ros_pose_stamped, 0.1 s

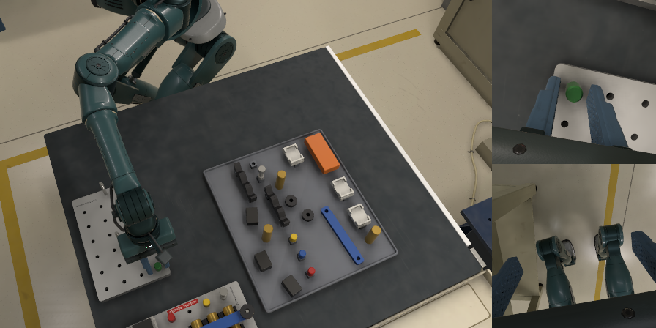R 416 -29 228, 0 0 -100, 0 -100 0, 110. L 434 693 32, 7 25 -97, 96 -27 0, 28. Base. Camera 516 1039 1034, -35 -37 -86, -77 63 4
right_pose: {position: {x: 0.4157, y: -0.0288, z: 0.2284}, orientation: {x: -1.000, y: 0.000, z: 0.000, w: 0.000}}
right_gripper: {position: 0.1100}
left_pose: {position: {x: 0.4339, y: 0.6925, z: 0.0322}, orientation: {x: -0.789, y: -0.601, z: -0.104, w: 0.081}}
left_gripper: {position: 0.0284}
base: {forward: 0.0000, left: 0.0000, turn_left: 0.000}

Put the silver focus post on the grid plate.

left_pose: {position: {x: 0.4338, y: 0.6931, z: 0.0466}, orientation: {x: -0.788, y: -0.601, z: -0.104, w: 0.081}}
left_gripper: {position: 0.0316}
